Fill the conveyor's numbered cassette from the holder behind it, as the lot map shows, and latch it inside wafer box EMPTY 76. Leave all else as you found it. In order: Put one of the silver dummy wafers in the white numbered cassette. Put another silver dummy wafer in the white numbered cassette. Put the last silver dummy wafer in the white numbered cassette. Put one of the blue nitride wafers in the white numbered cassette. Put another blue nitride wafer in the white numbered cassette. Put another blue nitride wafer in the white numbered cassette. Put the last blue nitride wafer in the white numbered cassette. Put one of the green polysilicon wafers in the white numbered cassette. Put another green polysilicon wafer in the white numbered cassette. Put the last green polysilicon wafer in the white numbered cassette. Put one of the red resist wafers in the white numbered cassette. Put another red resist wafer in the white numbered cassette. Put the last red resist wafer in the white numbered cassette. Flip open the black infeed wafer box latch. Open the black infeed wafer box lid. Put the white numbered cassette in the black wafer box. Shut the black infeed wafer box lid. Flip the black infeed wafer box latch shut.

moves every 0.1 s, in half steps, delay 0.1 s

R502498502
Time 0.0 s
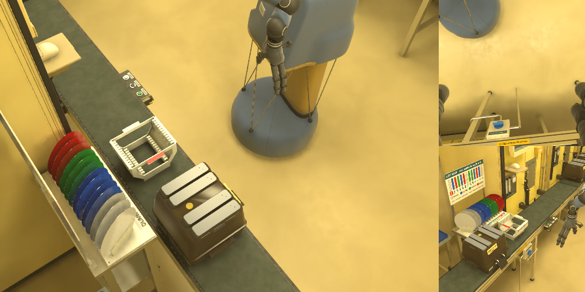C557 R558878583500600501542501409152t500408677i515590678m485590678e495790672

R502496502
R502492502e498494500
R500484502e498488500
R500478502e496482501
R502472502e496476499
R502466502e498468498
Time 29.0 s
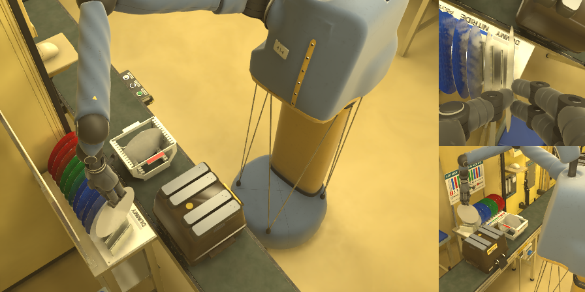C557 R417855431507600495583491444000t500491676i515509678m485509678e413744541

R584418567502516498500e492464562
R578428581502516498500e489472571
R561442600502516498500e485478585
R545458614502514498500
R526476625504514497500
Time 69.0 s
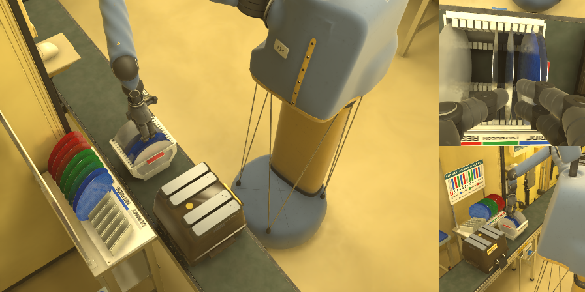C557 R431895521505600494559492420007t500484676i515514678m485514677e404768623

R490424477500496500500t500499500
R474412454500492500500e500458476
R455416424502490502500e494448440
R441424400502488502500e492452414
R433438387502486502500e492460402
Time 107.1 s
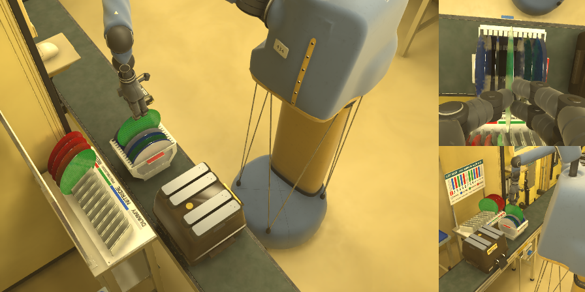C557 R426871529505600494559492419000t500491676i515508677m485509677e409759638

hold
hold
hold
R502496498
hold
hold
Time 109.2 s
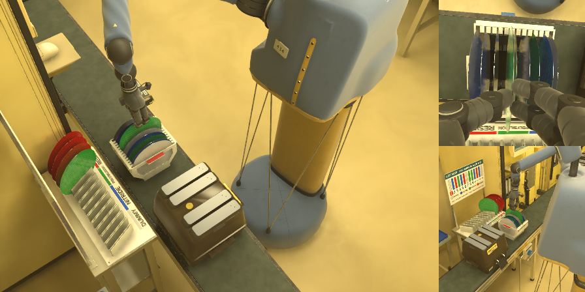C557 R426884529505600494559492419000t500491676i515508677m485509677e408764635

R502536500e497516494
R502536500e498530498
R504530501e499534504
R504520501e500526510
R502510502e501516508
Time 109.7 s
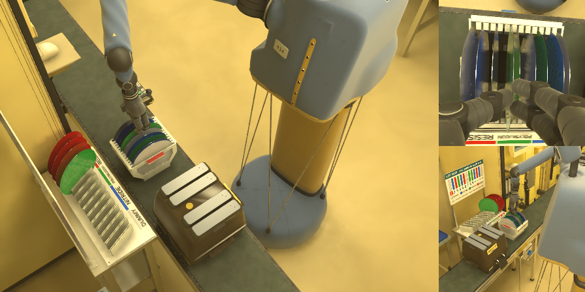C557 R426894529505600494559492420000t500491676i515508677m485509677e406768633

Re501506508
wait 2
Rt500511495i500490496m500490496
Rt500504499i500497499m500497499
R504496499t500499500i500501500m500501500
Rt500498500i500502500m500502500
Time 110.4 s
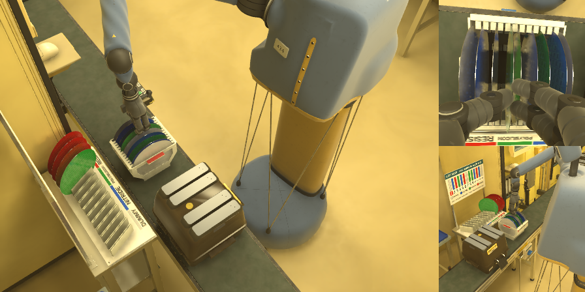C557 R426895529505600494559492420000t500490676i515509678m485509678e406770633

Rt500497499i500503499m500503499
Rt500497500i500503500m500503500
Rt500497500i500503500m500503500
Ri500503501
Rt500498500m500502500
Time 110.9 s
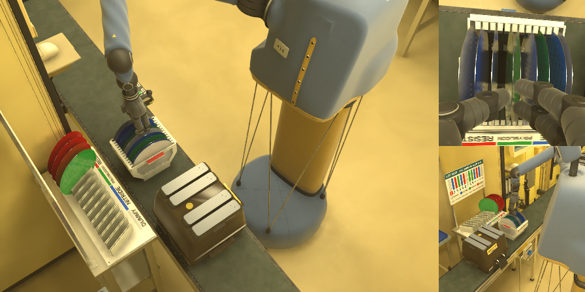C557 R426895529505600494559492420005t500485676i515513678m485513677e406770633

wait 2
Rm500501501
hold
R502494500
R502472500
R499448496500500502500
R483422481500498502500
R459408460500494500500
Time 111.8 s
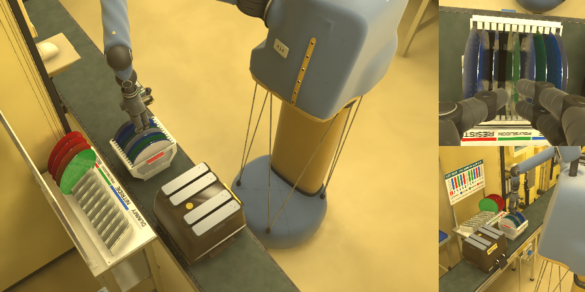C557 R425890529505600494559492420008t500484676i515514678m485515678e407768635

R431410438502488500500e492454453
R410422421502484502500e487454431
R398436409502482502500e484460415
R394452408502480502500e485466405
R392470406501476504500e487472393
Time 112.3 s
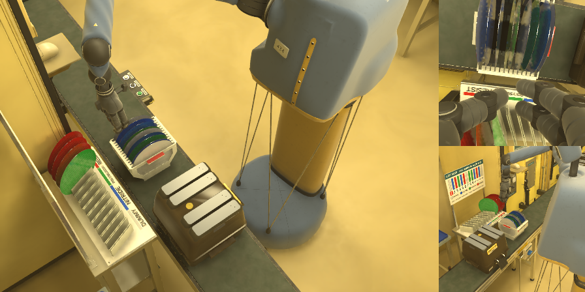C557 R405869512506600495568492427008t500484676i515514678m485515678e405757621

R389486404501474504500e489478384
R394498410501476504500
R406506418501478506500
R434524442501484506500
R462540466499490504500
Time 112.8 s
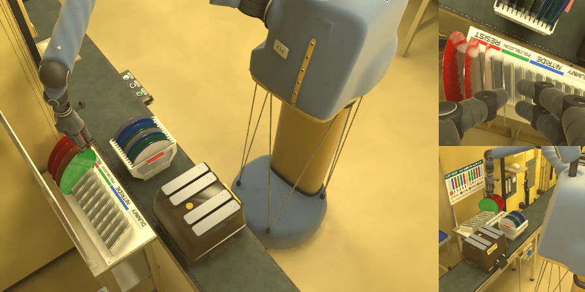C557 R376866487506600497582493443008t500484676i515514678m485515678e402752591

R484544488
R498538500e497518484
R504530501e498512490
R506522501e497518494
R504512501
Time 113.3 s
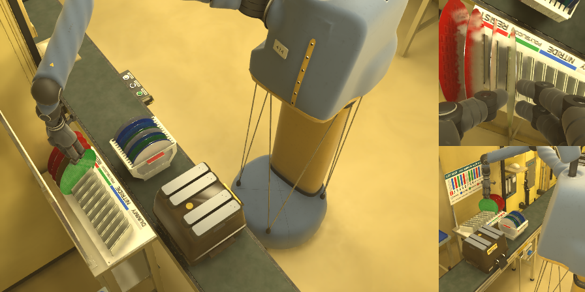C557 R371876483505600497585494447008t500484676i515514678m485515678e402756583

hold
hold
hold
hold
hold
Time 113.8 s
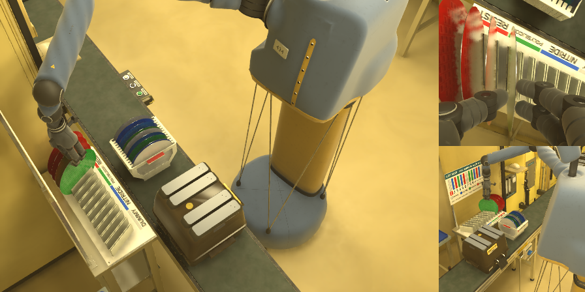C557 R371878483505600497584494447008t500484676i515514678m485515678e401757584

R504496501
hold
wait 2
Rt500504501i500495500m500494500
hold
Rt500505500i500495500m500494500
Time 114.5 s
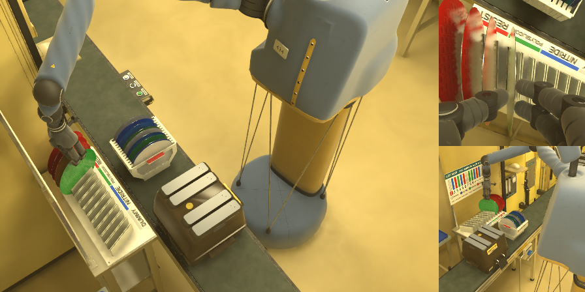C557 R371878483505600497584494447004t500486677i515512678m485513679e401757584

Rt500501499i500499499m500498499
Rt500506497i500496498m500495498
Rt500512495i500491496m500491496
R504488501t500517492i500487494m500487494
R504472501
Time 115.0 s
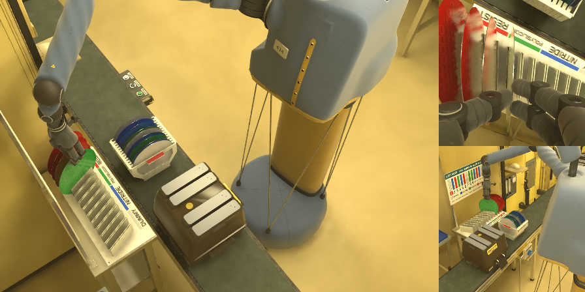C557 R371878483505600497584494447000t500490676i515509677m485509678e401757584

R502458500500500498500
R502456500i500488495
R502466500500500498500
R504480499
hold
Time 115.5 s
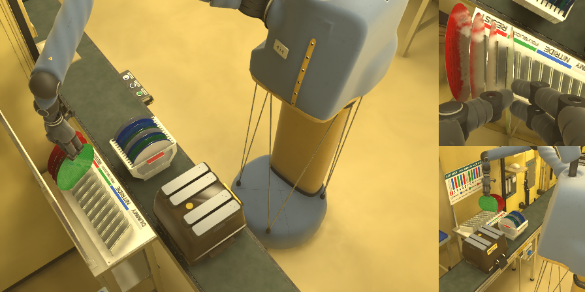C557 R371870483506600496584493447000t500491676i515508677m485508678e402754585

hold
hold
R504478501
R509456505
R527434516498504498500e504476526
R548422531498508498500e506472548
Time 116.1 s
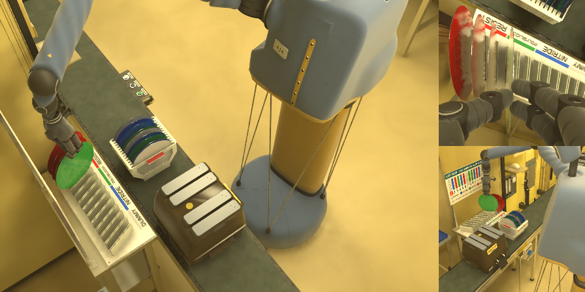C557 R371866483506600496584493447000t500491676i515508677m485508678e402752586

R572422547500512498500e507476568
R593432560502516498500e509482578
R600444569502518498500e510490588
R602452577502518498500e511502591
R599464585502520498500e513510595
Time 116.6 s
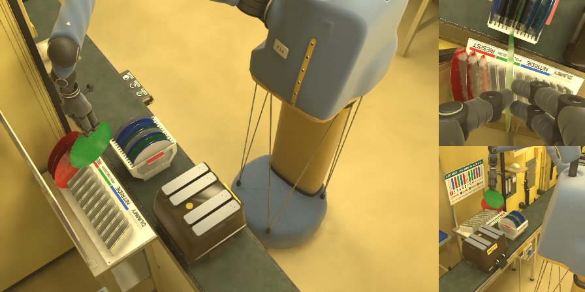C557 R390848496506600494577492437000t500491676i515508677m485508678e405745607

R596474590502520498500e516516597
R595484596502520498500e520520598
R590492595501518496500e522526598
R581508586503516495500e524512585
R566530570504514497500e523500565
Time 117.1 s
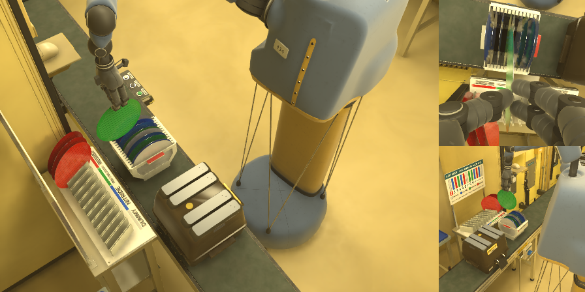C557 R414842520504600493565492424000t500491676i515508677m485508678e410749634

R546558545502510498500e515510540
R526580522e503526518
R511592508502502498500
R505590503
R502570502
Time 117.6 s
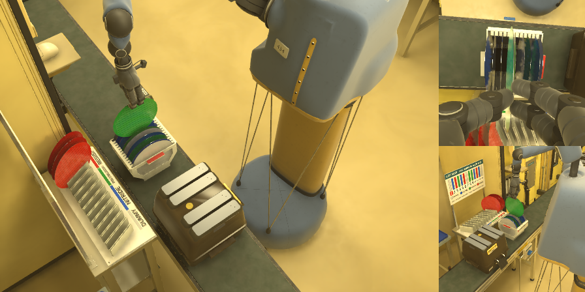C557 R424859531505600494559492419000t500491676i515508677m485508678e412752641

R505548503
R505522503
hold
R504496499
hold
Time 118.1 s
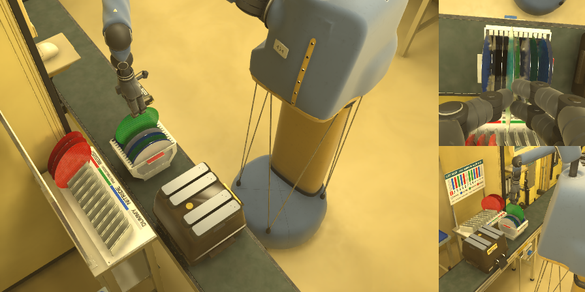C557 R424871532505600494559492419000t500491676i515508677m485508678e411757640

hold
hold
R504506499
R504516499
R504524499502500502500
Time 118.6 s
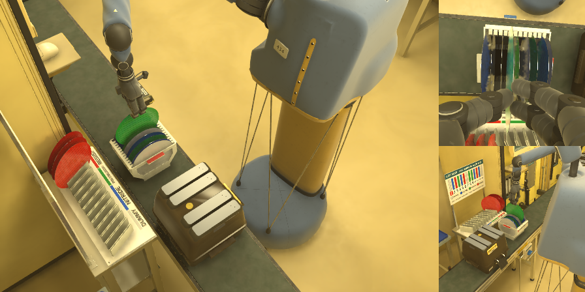C557 R424872532505600494559492419000t500491676i515508677m485508678e410758640

R504528499
R504530497
R504530499
R504528501
R504524501
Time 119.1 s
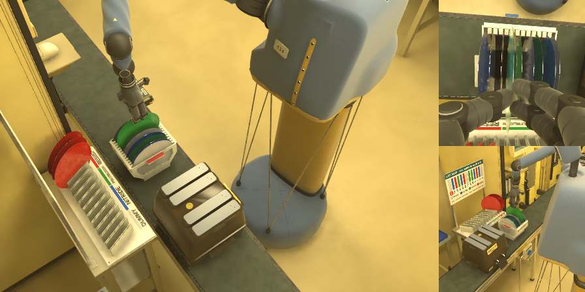C557 R424880531504600495559494419000t500491676i515508677m485508678e409760637

R504514499t500514493i500487494
hold
hold
hold
R502510500
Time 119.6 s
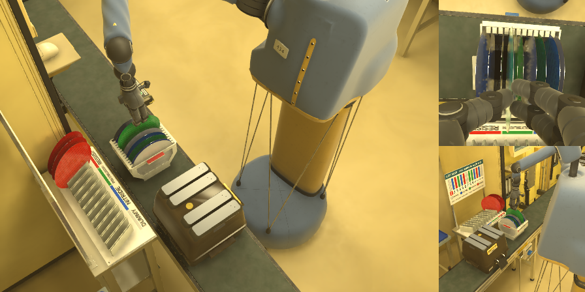C557 R425884531504600495559493419000t500491676i515508677m485508678e408762636

R502526500e498524498
R502536500e496536503
R502536500e497530505
R504528501e498520502
R504520501
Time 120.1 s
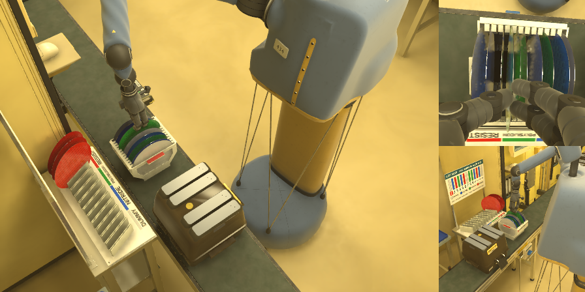C557 R424892531504600495559493419000t500491676i515508677m485508678e407767635

hold
R504500499
hold
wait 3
Rt500507497i500493497m500494497
Rt500501500i500499500m500499500
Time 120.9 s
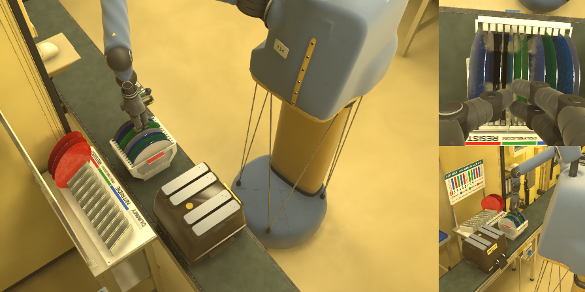C557 R424895531504600495559493419000t500491676i515508677m485508678e407768634

Rt500499500i500501500m500501500
Rt500498500i500503500m500503500
Rt500497499i500504499m500504499
hold
Rt500497500i500502500m500503500
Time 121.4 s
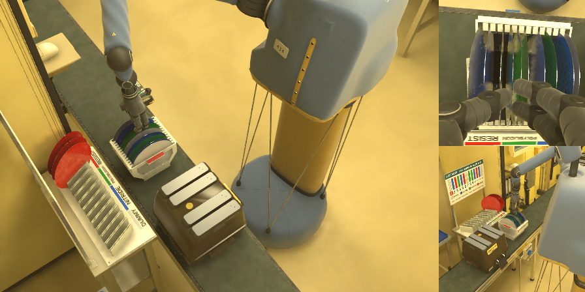C557 R424895531504600495559493419001t500488676i515511677m485511678e407768634

Ri500502501
Rt500498501
Rm500501501
hold
hold
R502476500
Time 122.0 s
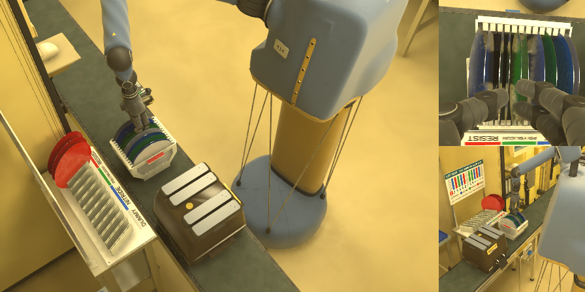C557 R424895531504600495559493419007t500485676i515514678m485515678e407768634

R500452498t500499500
R484426488500498500500
R465412473500494500500i500501500e503466491
R437416451502490502500e493458471
R412426435502486502500e489456445
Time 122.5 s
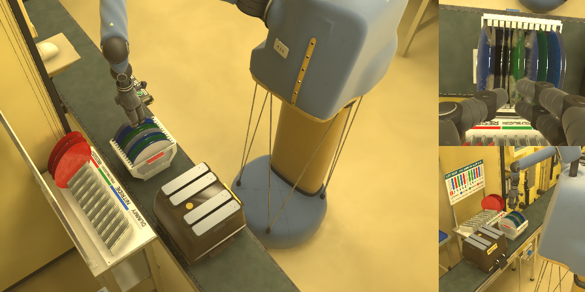C557 R420881529504600494560493421008t500484676i515514678m485515678e408764636

R399438427502484500500e487462433
R392446424500482502500e486470429
R392462424500480502500e487472417
R392478424500478502500e487478405
R390492423501478504500e487486397
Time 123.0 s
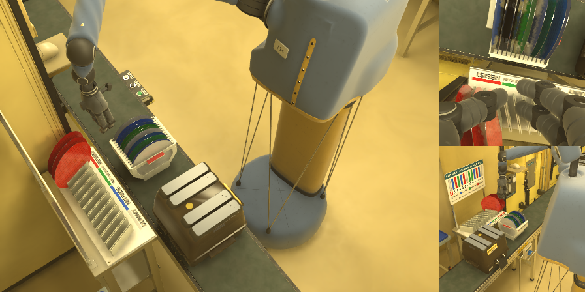C557 R393866510506600496572493431009t500484676i515515678m485515678e405753617

R392502424501478504500e489496396
R410508434499480504500e493502404
R431516450499484504500e496506424
R461532474499490506500
R489544492
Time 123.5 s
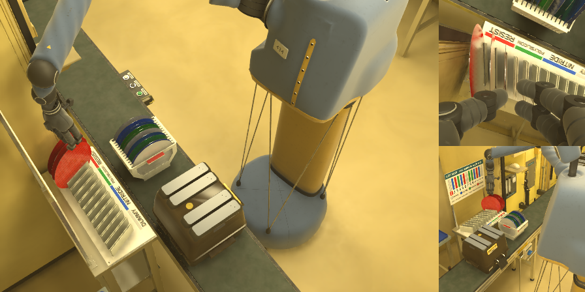C557 R367867492506600497584493446009t500484676i515515678m485515678e402751592

R502542502
R506530501
R512520496
R513514494500500500500
hold
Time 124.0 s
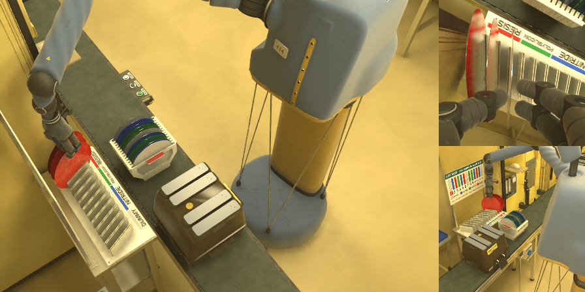C557 R365877490504600497585495447009t500484676i515515678m485515678e401755589

hold
R504496501
hold
Rt500503500i500497500m500495499
Rt500504500i500496500m500494499
